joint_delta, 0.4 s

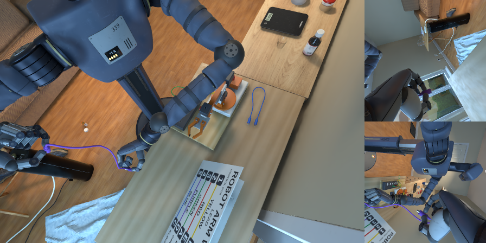R joints 111 90 -82 111 -23 86 56, 366 -280 505, 52 62 -58, -77 64 0, 1, tips 18 34 107, 20 55 109, 7 45 62, -10 43 56, -22 42 51. L joints 71 8 -102 97 -130 9 126, 414 -244 196, 58 -69 -44, 76 65 1, 0, tips 18 -35 106, 19 -55 108, 6 -43 68, -10 -41 61, -21 -40 54. Torso joints 799. Base. Camera 671 -63 869, -39 12 -91, 61 78 -16

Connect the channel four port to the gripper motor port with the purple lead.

R488492492498494486484499t501508495i500493496m500500501r500500501l501500500 L502508516523501525502500t502485492i503514491m500499496r500499497l500500498
